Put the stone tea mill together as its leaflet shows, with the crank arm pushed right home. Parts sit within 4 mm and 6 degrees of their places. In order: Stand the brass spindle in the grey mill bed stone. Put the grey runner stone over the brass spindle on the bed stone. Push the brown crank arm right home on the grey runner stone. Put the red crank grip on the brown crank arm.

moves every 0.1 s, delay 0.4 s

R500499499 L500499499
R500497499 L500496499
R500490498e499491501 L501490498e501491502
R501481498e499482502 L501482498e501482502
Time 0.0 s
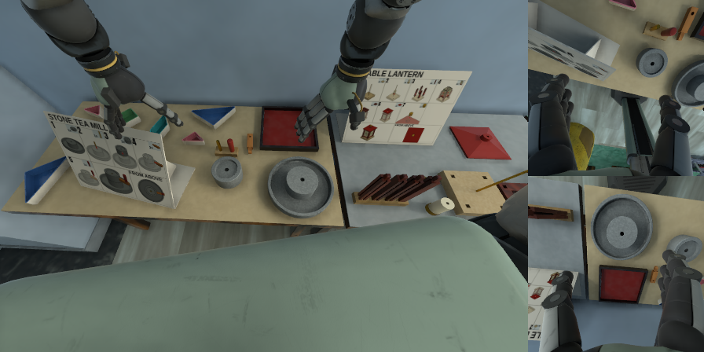C562 R541592339500600500401500487126t500425645i523574647m500574647r477574647e598489297 L423590341500600500599500513126t500576645i523426647m500426647r477426647e382504281

R501476499e499478502 L500476499e501478502
R500476499e498478501 L500475499e502478501
R500477499e498479500 L501476499e502479501
R500481499e498481502 L500481499e501482502
R500490499e499487505 L500490499e500487503
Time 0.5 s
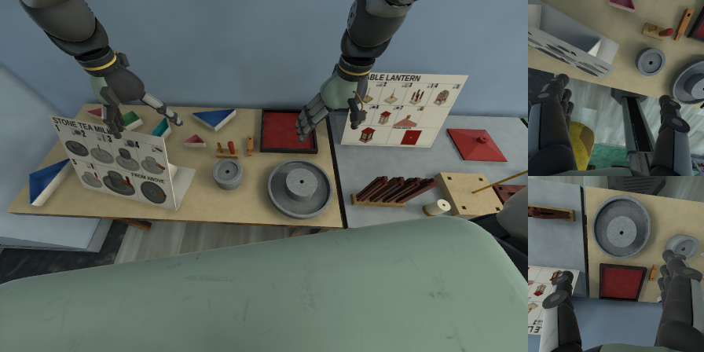C562 R541591339501600500401500487126t500425645i523574647m500574647r477574647e598490297 L424590341500600500599500513126t500576645i523426647m500426647r477426647e382505280

hold
hold
hold
hold
hold
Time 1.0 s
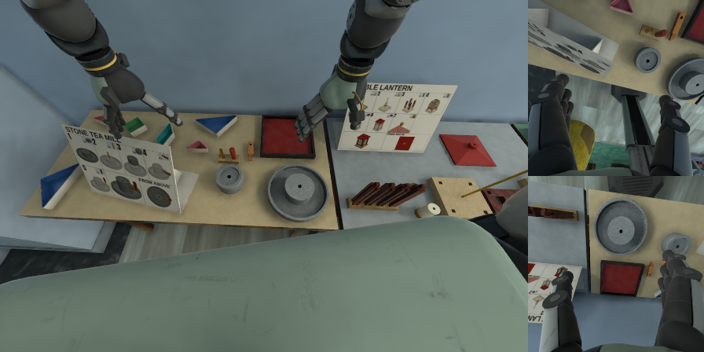C562 R541592339500600500401500487126t500425645i523574647m500574647r477574647e598490298 L423591341501600500599499513126t500576645i523426647m500426647r477426647e382504281

R501498498
R502498500
R505498501501500500500
R509497502501501500500
R512495503502501501500
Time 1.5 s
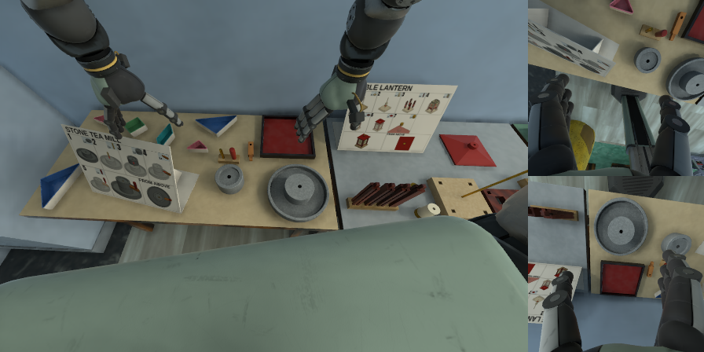C562 R541592339500600500401500487126t500425645i523574647m500574647r477574647e598489297 L423590341501600500599499513126t500576645i523426647m500426647r477426647e382504281

R514493505502501501500e507498491
R518493505502502501500e507497489
R520492506503502501500e510498487
R523492506503501501500e512500486
R526492506503501501500e514501484
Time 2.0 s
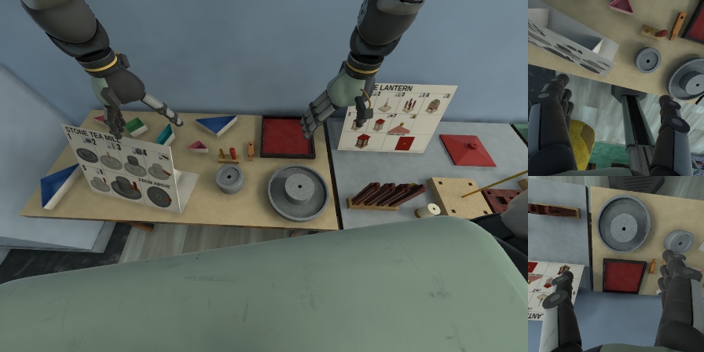C562 R546590341500600502401500488126t500425645i523574647m500574647r477574647e601489294 L423590341501600500599499513126t500576645i523426647m500426647r477426647e382504281

R528491505504502502500e516504483
R529491504504502502500e517504481
R530493503503502502500e517505481
R531494502503502503500e518507479
R531496501504501504500e519510478
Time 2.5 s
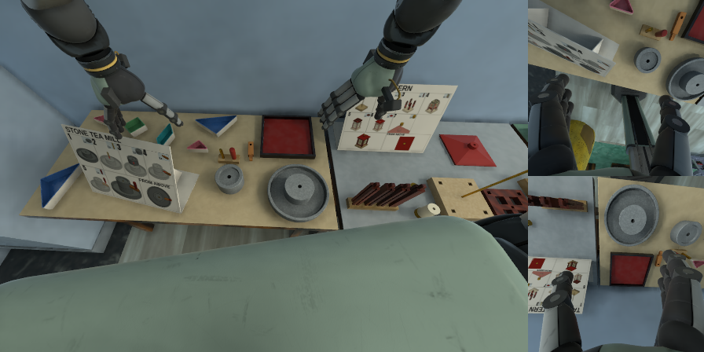C562 R559586345497600508400497491126t500425645i523574647m500574647r477574647e610490284 L423590341501600500599499513126t500576645i523426647m500426647r477426647e382504281

R531498499504500504500e520513478
R530500497503500505500e520516479
R528503496503499505500e520518479
R525506495503498505500e519521481
R521509494503497506500e519524483
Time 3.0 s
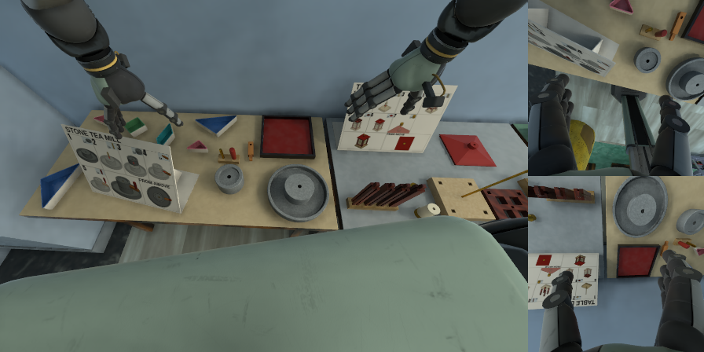C562 R575584346490599514401491493126t500425645i523574647m500574647r477574647e619494274 L423590341501600500599499513126t500576645i523426647m500426647r477426647e382504281

R516512494503496507500
R512516495503495507500
R506518495503493507500e516532491
R500519496504492507500e515536494
R495521497504490507500e513538499
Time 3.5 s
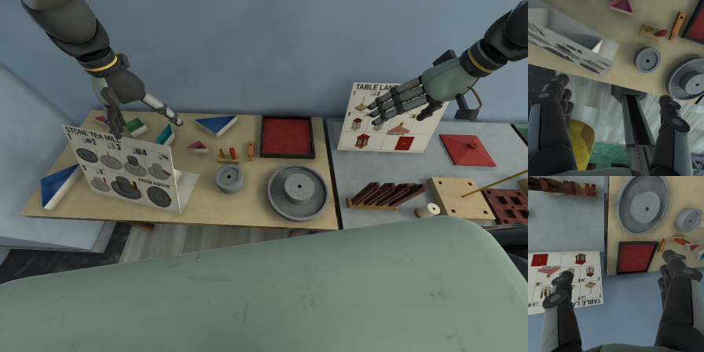C562 R589588344476595519403478487126t500425645i523574647m500574647r477574647e633509260 L423590341501600500599499513126t500576645i523426647m500426647r477426647e381504281

R489523498504488508500e510537504
R483522499504487507500e508536508
R478522500504486506500e506537513
R473520501505484506500e503535517
R469519501505483506500e502533520
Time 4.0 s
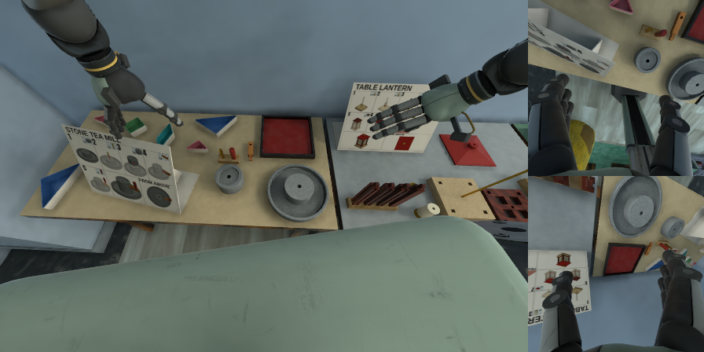C562 R588599343461590520410467471126t500425645i523574647m500574647r477574647e639524256 L423590341500600500599500513126t500576645i523426647m500426647r477426647e381504281

R466517501506482505500e498530524
R464515501507481503500e496526527
R463513501507480502500e493522529
R463512501507479502500e492517531
R465510501507479501500e489511531
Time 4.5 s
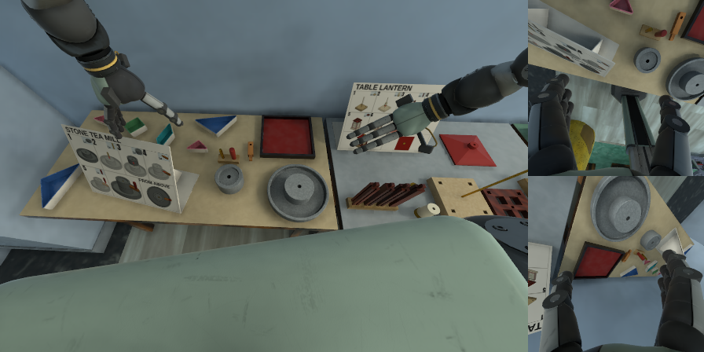C562 R572611344444582512430461440126t500425645i523574647m500574647r477574647e641546265 L423590341500600500599500513126t500576645i523426647m500426647r477426647e381504281

R466507500508479499500e488507534
R469506499508480498500e487503532
R473506498508480498500e487498531
R476505498508479497500e485494532
R480504499508480495500e483492530
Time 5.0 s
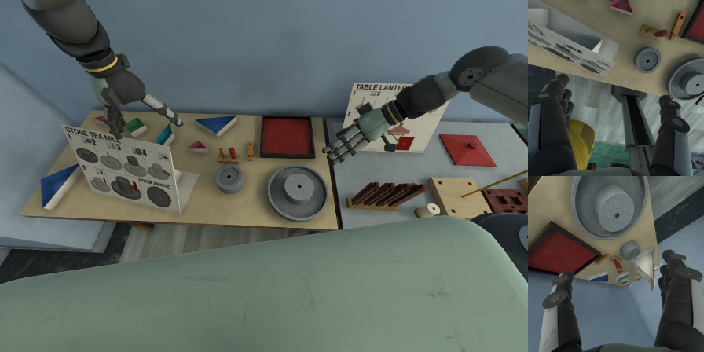C562 R553618345440580499462470413126t500425645i523574647m500574647r477574647e636553282 L423590341500600500599500513126t500576645i523426647m500426647r477426647e381504281

R484504499508481495500e484488527
R488503500508482494500e484485524
R492502501507483493500e484483524
R495501501507483493500e483482521
R498500503507484493500e482479519
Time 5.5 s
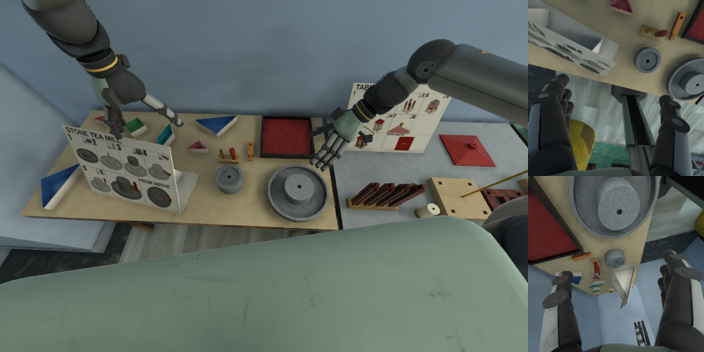C562 R541622344448585489497485401126t500425645i523574647m500574647r477574647e629551297 L423591341500600500599500513126t500576645i523426647m500426647r477426647e381504281

R502500503506486492500e484479516
R505498504506487492500e486480513
R507498504506488493500e486481510
R507498505505489493500e487480509
R508497505505491493500e487481508
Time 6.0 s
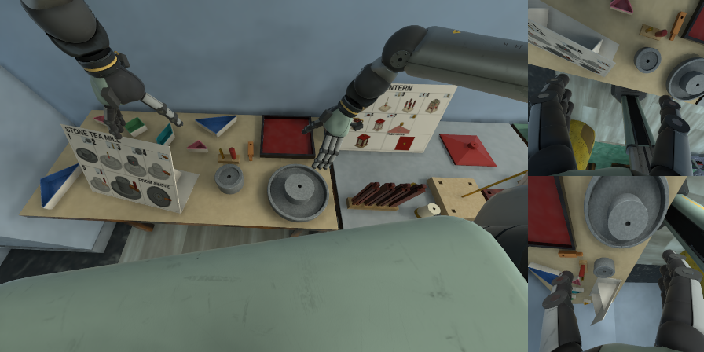C562 R540622346464592486527496404126t500425645i523574647m500574647r477574647e620539307 L423590341500600500599500513126t500576645i523426647m500426647r477426647e382504280

R509496505504492493500e490484506
R509496504504493494500e489485505
R508496504503494495500e490486504
R507496504503495495500e491488504
R507497502502496496500e493491503
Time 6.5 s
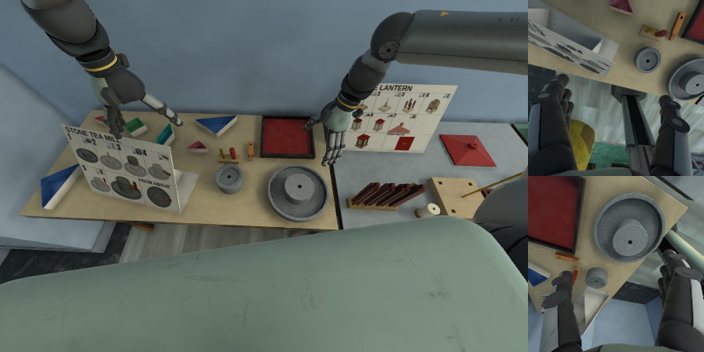C562 R545622350479597489545500411126t500425645i523574647m500574647r477574647e615529311 L423590341500600500599500513126t500576645i523426647m500426647r477426647e382504281

R505497501501497497500e495493502
R503497501501498498500e495495502
hold
R501499499
hold
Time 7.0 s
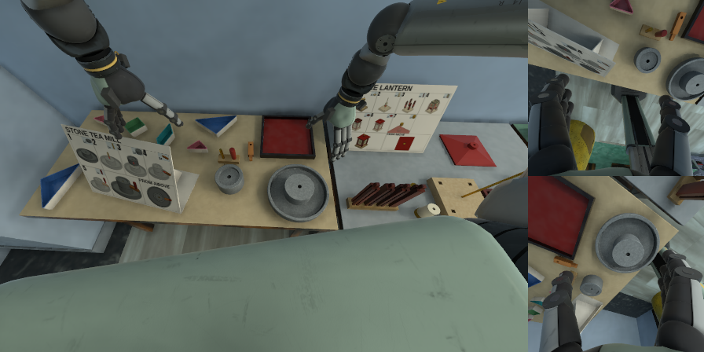C562 R549620352487599492553500415126t500425645i523574647m500574647r477574647e612524311 L423590341500600500599500513126t500576645i523426647m500426647r477426647e382504281

hold
hold
hold
hold
R499498498
R499498497
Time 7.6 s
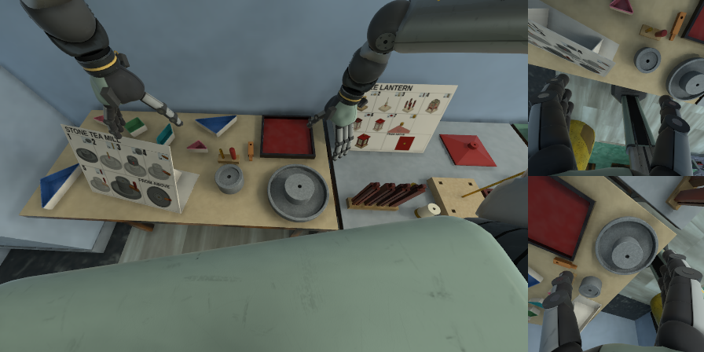C562 R550619353488599492554500416126t500425645i523574647m500574647r477574647e611522311 L423590341500600500599500513126t500576645i523426647m500426647r477426647e382504280

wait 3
B500504498
B501515492
B503529483
B504542476
R493498499 B505551472
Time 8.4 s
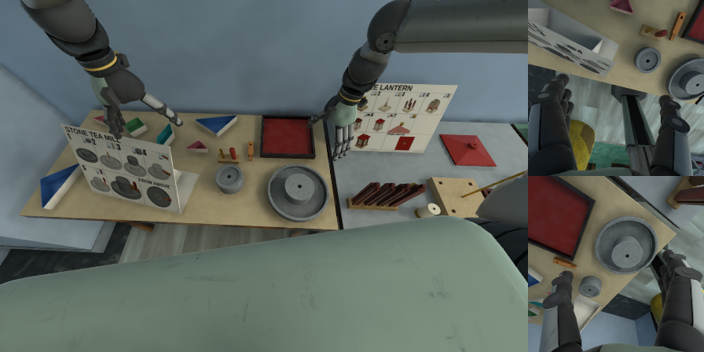C562 R549619352488599492554500416126t500425645i523574647m500574647r477574647e611522311 L423590341500600500599500513126t500576645i523426647m500426647r477426647e381504281

B505557469
B506559467
B506556468
B505550471
B503540476
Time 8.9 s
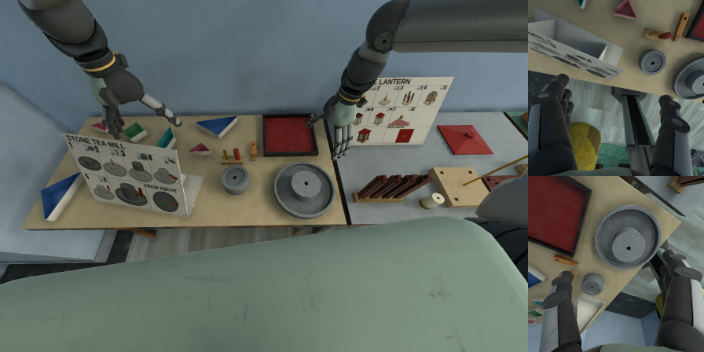C562 R548619352488599492554500416126t500425645i523574647m500574647r477574647e609522312 L422590341500600500599500513126t500576645i523426647m500426647r477426647e380504280

B502529483
B502515492
hold
hold
hold
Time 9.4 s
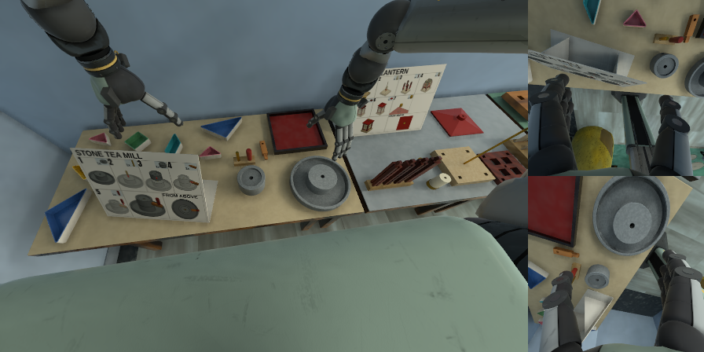C562 R550619352488599492554500416126t500425645i523574647m500574647r477574647e613522311 L424590341501600500599499513126t500576645i523426647m500426647r477426647e383504281

hold
hold
hold
hold
hold
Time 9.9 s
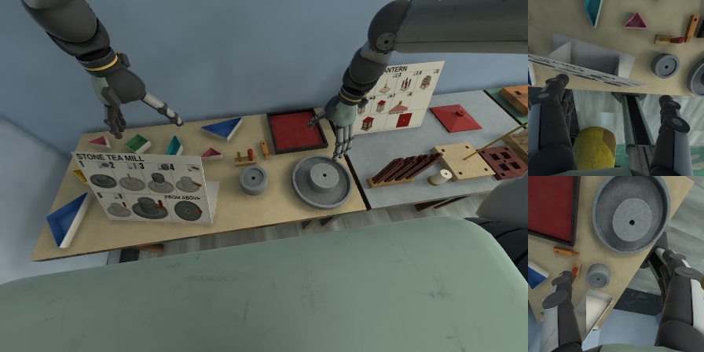C562 R549619352488599492554500416126t500425645i523574647m500574647r477574647e610522311 L423590341500600500599500513126t500576645i523426647m500426647r477426647e381503280

hold
hold
Ri500506498r500506498
Ri500516492r500516492
Ri500516492r500516492
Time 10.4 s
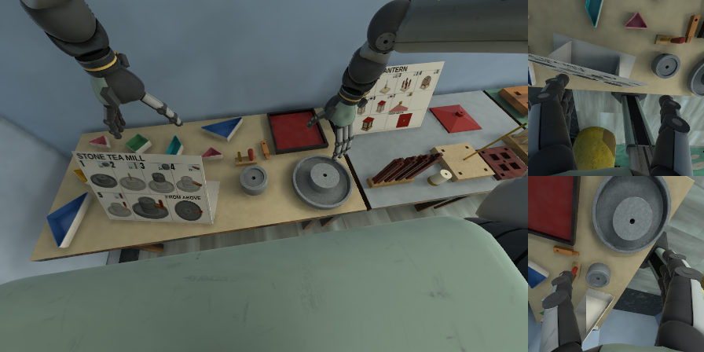C562 R549619352488599492554500416126t500425645i523574647m500574647r477574647e611522311 L423590341501600500599499513126t500576645i523426647m500426647r477426647e382504280

Ri500522486r500522486
hold
Ri500509493r500509493
Ri500504496r500504496
hold
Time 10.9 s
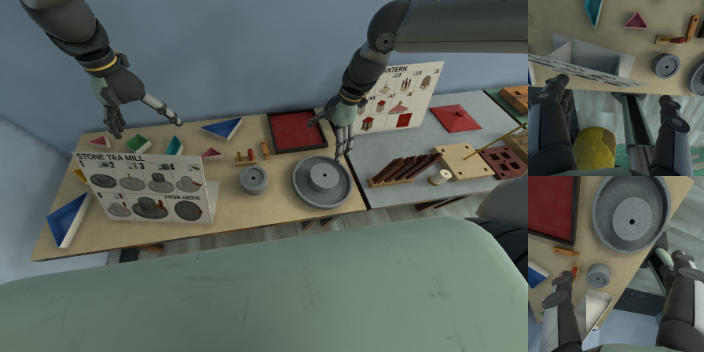C562 R549619352488599492554500416126t500425645i523589640m500574647r477589640e611522311 L423590341500600500599500513126t500576645i523426647m500426647r477426647e382504280

R497500499t500502500m500498500
R485504503t500506500m500495500
R472509507499500501500t500509500m500492500
R461513510499500502500t500510500m500490500
R455515512499500502500t500510500m500490500
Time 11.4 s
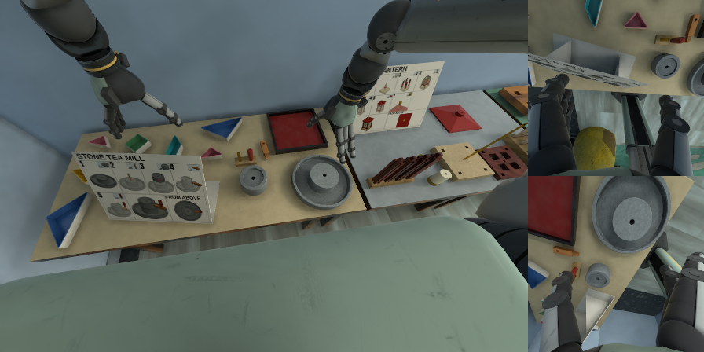C562 R549619352488599492554500416126t500425645i523599632m500573647r477599632e611522312 L423590341500600500599500513126t500576645i523426647m500426647r477426647e381504281

R454516512499500502500t500508500m500490500
R454515511499500502500t500507499m500489499
R454515511499500502500t500506499m500489499e458510521
R454516511500500503500t500506500m500489500e458511518
R455516511500500503500t500507500m500490500
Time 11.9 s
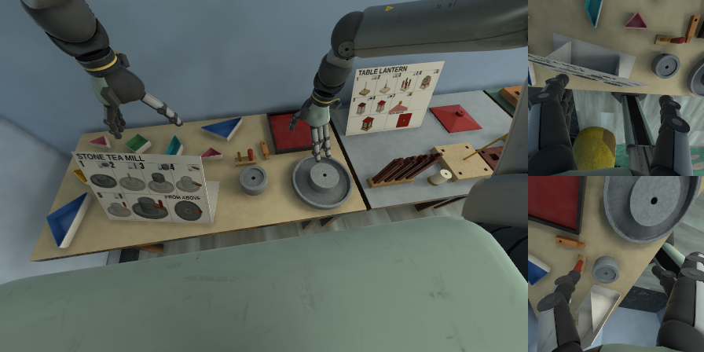C562 R531626358486599490554499416105t500437646i523599633m500560647r477599633e599525321 L423590341500600500599500513126t500576645i523426647m500426647r477426647e382504280

R455516512499500502500t500508500m500489500
R455516513499500502500t500509500m500489500
R455516512499500502500t500509499m500488500
R458519511500500502500t500509500m500488500
R462524510500500502500t500509500m500495500
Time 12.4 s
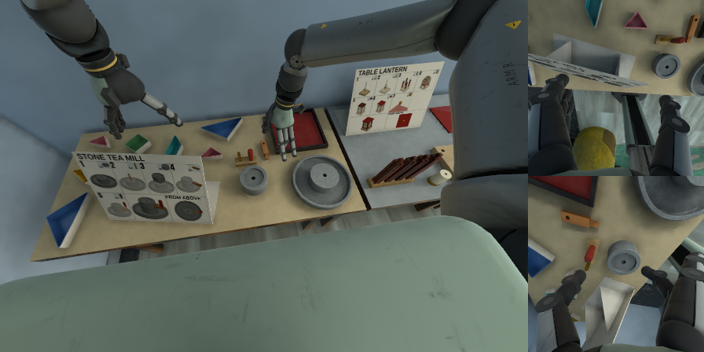C562 R505636365482598488554500416080t500446645i523599633m500544646r477599633e577531332 L424590341500600500599500513126t500576645i523426647m500426647r477426647e382504280

R471529508500500502500t500509500m500495500
R478531506t500510500
R487526505t500511500
R494519502t500502499m500495499
R499509500500500501500t500509498i500502498m500484496r500502498
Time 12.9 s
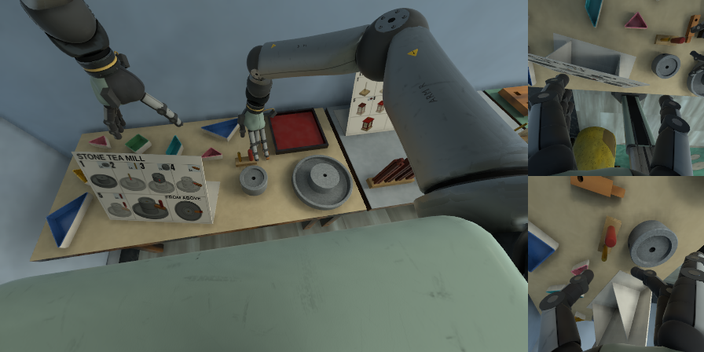C562 R482647372480597486555499416054t500458645i523599633m500530647r477599633e552543336 L424590341501600500599499513126t500576645i523426647m500426647r477426647e382504280

Rt500502500i500504496m500501500r500504496
Rt500502500m500502500
Rt500502501i500502498m500508502r500502498
R501499499
Rm500503501
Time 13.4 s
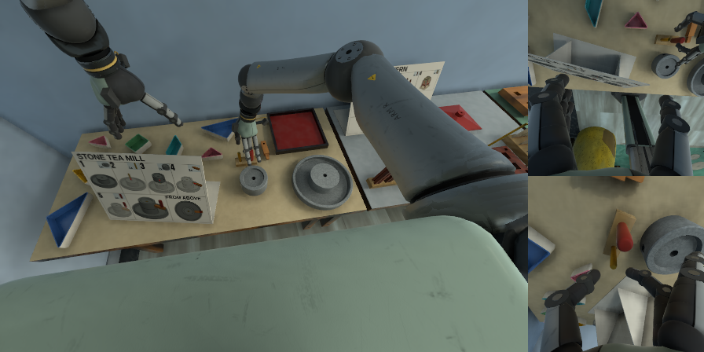C562 R477658374478596485555500416031t500470644i523598633m500519645r477598633e541553335 L424590341501600500599499513126t500576645i523426647m500426647r477426647e382504280

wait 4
R502499499
R503499499
hold
hold
R501500499
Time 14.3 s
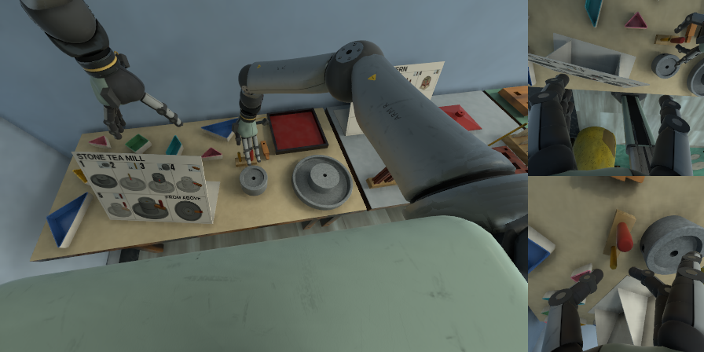C562 R477658374478597485555500416037t500472645i523596635m500527647r477596635e541553335 L424590341501600500599499513126t500576645i523426647m500426647r477426647e382504280

R498507499501500500500
R495514498
R495517497
R496517497
R496515496
R498513497
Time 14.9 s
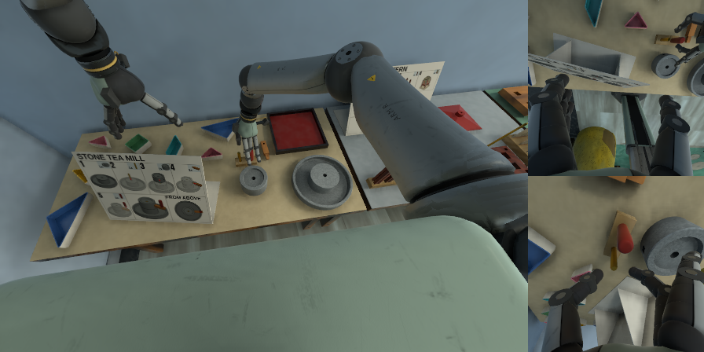C562 R476659374478597486555500416037t500472645i523596635m500527647r477596635e540554335 L424590341501600500599499513126t500576645i523426647m500426647r477426647e382504280

R500507498
hold
hold
hold
R502500499t500502500i500507494m500498500r500507494
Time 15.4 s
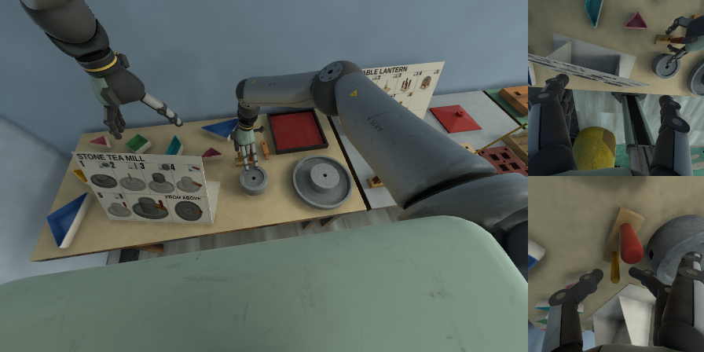C562 R474669373478597486555500416037t500472645i523596635m500527647r477596635e535561333 L424590341501600500599499513126t500576645i523426647m500426647r477426647e382504280

R502501498t500505500m500495500
Rt500505500
Rt500505500m500495500
R501499499t500505500m500495500
Rt500505500m500495500
Rt500505500m500495500
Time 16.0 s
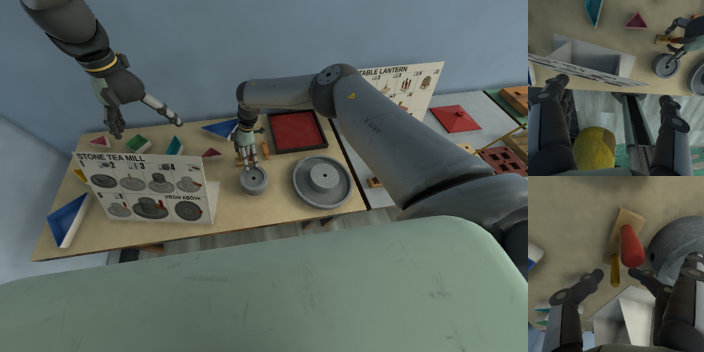C562 R474670373478597486555500416032t500474645i523600632m500524647r477600632e535561333 L424590341501600500599499513126t500576645i523426647m500426647r477426647e382504280

Rt500505500m500495500
Rt500505500m500495500
Rt500505500m500495500
Rt500505500m500495500
Rt500503500m500498500
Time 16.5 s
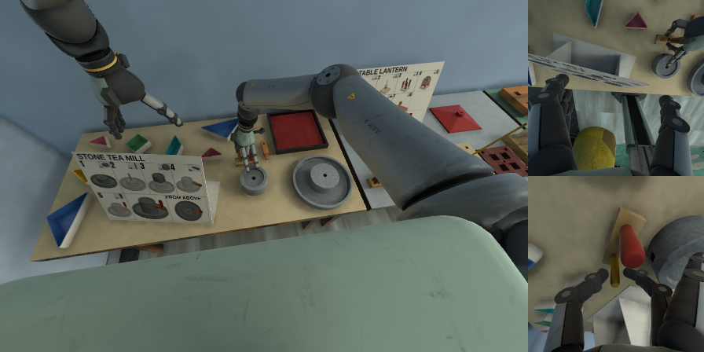C562 R474670373478597486555500416018t500481645i523601631m500517647r477601631e535561333 L424590341501600500599499513126t500576645i523426647m500426647r477426647e382504280

Rt500504498i500501499m500493497r500501499
R501498498t500508496i500498502m500486493r500498502
R501492498t500511495i500494505m500482491r500494505
R501484499i500492506m500483492r500492506
R502478499t500511495i500492506r500492506
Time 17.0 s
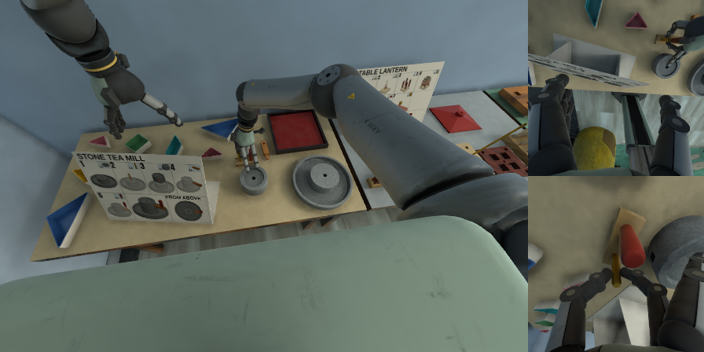C562 R474670373478597486555500416009t500486645i523601631m500513647r477601631e535561333 L424590341501600500599499513126t500576645i523426647m500426647r477426647e382504280

R502472499i500493505r500493505
R502464498i500493504r500493504
R501460498
R501465499i500495503r500495503
R501475498i500494503r500494503
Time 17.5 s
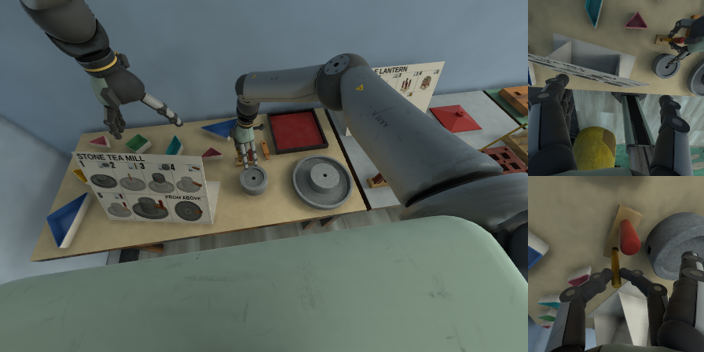C562 R474661373478597487555501416007t500487644i523591638m500511646r477591638e538555334 L424590341501600500599499513126t500576645i523426647m500426647r477426647e382504280

R501487499
R502496499i500496502
Ri500496502m500490496r500496502
Rt500498503i500521485m500504504r500521486
Rt500500502i500522485m500502503r500522485
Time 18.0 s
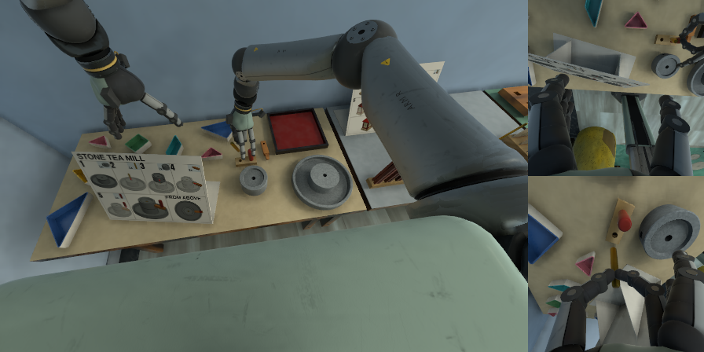C562 R473646373478597486555501416000t500491643i523583643m500504643r477583643e542546335 L424590341501600500599499513126t500576645i523426647m500426647r477426647e382504280

Rt500501502m500500503
Rt500504501m500498501
Rt500503500m500499500
Rt500506498i500499501m500491496r500499501
Rt500510495i500494505m500484492r500494505
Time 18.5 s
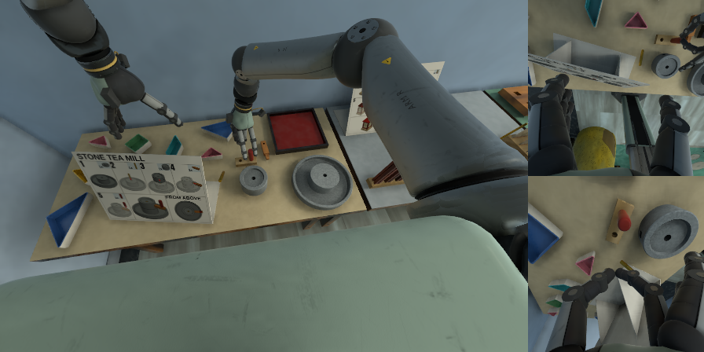C562 R474646373478597486555500416000t500490645i523600631m500506647r477600631e542545335 L424590341501600500599499513126t500576645i523426647m500426647r477426647e382504280

Rt500512494m500480490
Rt500512494i500494505r500494505
Ri500494505r500494505
Ri500493505m500482491r500493505
Ri500493505r500493505
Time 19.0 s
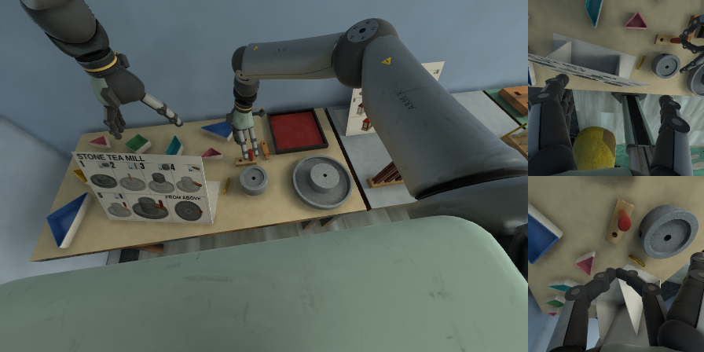C562 R474646373478597486555500416000t500492645i523599632m500505647r477599632e542545335 L424590341501600500599499513126t500576645i523426647m500426647r477426647e382504280

Ri500493504r500493504
Ri500494504r500493504
Ri500495503r500494503
R501499498t500511495i500495502r500495503
R500501493500504499500t500499499i500501499m500495497r500501499
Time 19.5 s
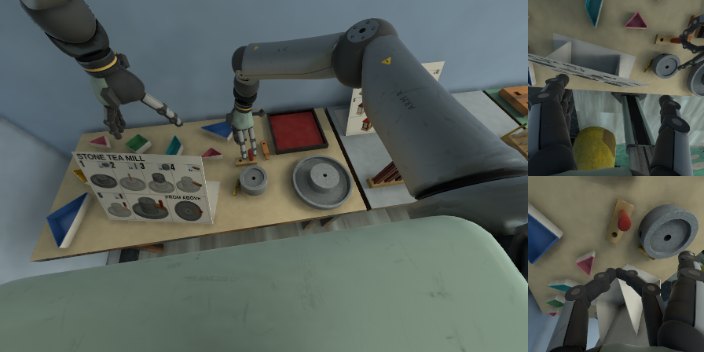C562 R474646373478597486555500416000t500492645i523589640m500504647r477589640e542545335 L424590341501600500599499513126t500576645i523426647m500426647r477426647e382504280

R500504488501507497500t500473503i500511493m500525503r500512492
R500506483501509496500t500458502i500513491m500548501r500518488
R499506481501511496500t500456500i500513491m500544501r500515489
R499507481501512496500t500469497i500511491m500532497r500509493
R498507481500512496500r500503497
